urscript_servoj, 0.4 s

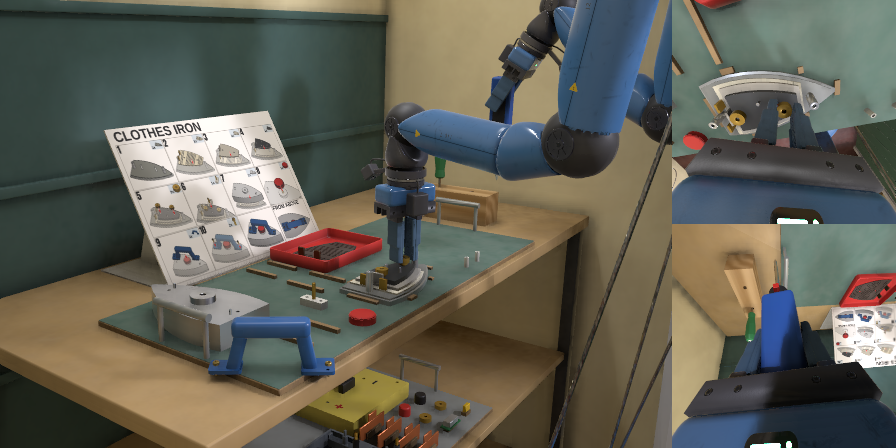R joints 17 -1 135 14 -106 -20, 463 -280 289, 50 9 -86, -17 99 0, 46. L joints -14 2 92 0 -95 170, 441 124 59, 0 0 -100, -41 -91 0, 21. Torso joints 769. Base. Camera -165 1154 427, 57 -78 -26, -81 -59 1
servoj([0.2953, -0.0227, 2.3562, 0.2360, -1.8462, -0.3460]) # right
rq_move(130) # right
servoj([-0.2459, 0.0435, 1.6130, 0.0036, -1.6583, 2.9680]) # left
rq_move(199) # left
set_torso([0.769])
set_base([0.000, 0.000, 0.0000])

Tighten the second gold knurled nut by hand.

servoj([0.2934, -0.0225, 2.3597, 0.2348, -1.8491, -0.3443]) # right
rq_move(157) # right
servoj([-0.2425, 0.0430, 1.6155, 0.0034, -1.6604, 2.6554]) # left
rq_move(254) # left
set_base([0.000, 0.000, 0.0001])
